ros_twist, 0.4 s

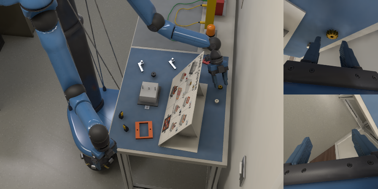R 532 -397 158, 0 0 -100, 0 100 0, 94. L 656 336 35, 50 -28 -82, 50 87 0, 46. Base. Camera 1196 -787 1682, -41 40 -82, 75 65 -6

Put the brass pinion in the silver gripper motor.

right_twist: {linear: {x: 0.000, y: 0.000, z: 0.000}, angular: {x: 0.00, y: 0.00, z: 0.00}}
right_gripper: {position: 0.094}
left_twist: {linear: {x: 0.001, y: 0.000, z: -0.003}, angular: {x: 0.00, y: 0.00, z: 0.00}}
left_gripper: {position: 0.046}
cmd_vel: {linear: {x: 0.000, y: 0.000}, angular: {z: 0.000}}
